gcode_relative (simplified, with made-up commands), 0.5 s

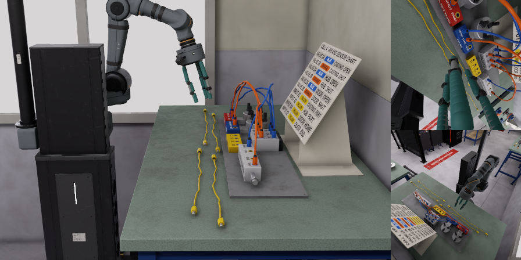R 97 -461 1017, -12 -29 -95, 23 -94 25, 51. Base. Camera -1740 -400 1444, 96 -1 -29, -2 -100 -1

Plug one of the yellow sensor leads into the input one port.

G91 G1 X-31.8 Y-10.8 Z-4.8 A13.5 B9.6 C12.9 S51.4
